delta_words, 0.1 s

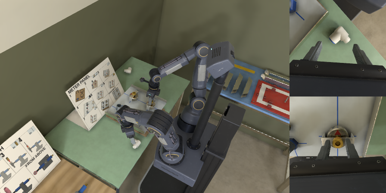R 164 1187 1160, 1 100 0, 41 0 91, 37. L 48 1212 877, 26 97 5, 19 0 -98, 78. Base. Camera 1296, 7 70 71, 99 -10 0

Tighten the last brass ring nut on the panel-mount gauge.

R down 1 ccw 23 close 37 B500500500
